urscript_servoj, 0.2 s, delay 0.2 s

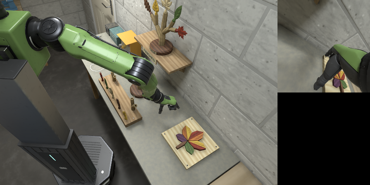R joints -62 70 86 -45 128, 120 -663 95, -12 -17 -98, 30 -95 13, 72, tips 15 -13 123, 15 104 124, 6 44 74, -10 40 66. Torso joints 919. Base. Camera -502 -520 986, 64 4 -77, 7 -100 0
servoj([-1.0744, 1.2157, 1.4987, -0.7810, 2.2299])
rq_move(65)
set_thumb([0.015, -0.013, 0.123])
set_index([0.015, 0.104, 0.124])
set_middle([0.006, 0.044, 0.074])
set_ring([-0.010, 0.040, 0.066])
set_torso([0.919])
set_base([0.000, 0.000, 0.0000])

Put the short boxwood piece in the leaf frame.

servoj([-1.0672, 1.2344, 1.7104, -1.0344, 2.2087])
set_thumb([0.015, -0.012, 0.123])
set_index([0.015, 0.106, 0.124])
set_base([0.000, 0.000, -0.0001])
